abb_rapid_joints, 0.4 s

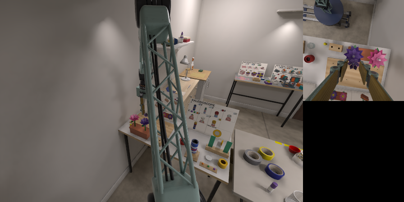R joints 51 38 104 0 37 38, 509 -591 254, 0 0 -100, 100 2 0, 43. Torso joints 230. Base. Camera 26 132 884, 44 -74 -51, -86 -51 0
MoveAbsJ [51.0,38.5,104.1,-0.1,37.4,38.1], vmax, fine, tool0;
g_MoveTo 43.1;
Set_torso [230.0];
Set_base [0.0,0.0,0.0];

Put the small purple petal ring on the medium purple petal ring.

MoveAbsJ [51.9,38.9,104.2,5.6,39.8,32.7], vmax, fine, tool0;
g_MoveTo 31.0;
Set_base [-0.1,0.0,0.0];
